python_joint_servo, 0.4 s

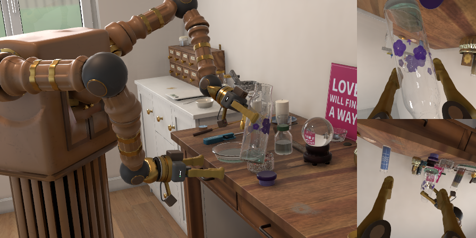R joints 98 -2 28 109 -34 71 -29, 455 78 129, 63 75 -17, -77 64 0, 100. L joints 131 48 4 120 -46 41 2, 527 305 201, 86 -33 -39, 17 90 -40, 73. Torso joints 431. Camera 950 -1051 591, -44 86 -26, 90 43 -8
right.servo_j([1.704, -0.031, 0.490, 1.895, -0.601, 1.232, -0.507])
right.gripper.move(0.100)
left.servo_j([2.291, 0.843, 0.063, 2.097, -0.794, 0.712, 0.039])
left.gripper.move(0.073)
torso.move(0.431)

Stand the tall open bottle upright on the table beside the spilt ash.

left.servo_j([2.088, 0.380, 0.164, 1.814, -0.367, 0.791, -0.153])
left.gripper.move(0.063)
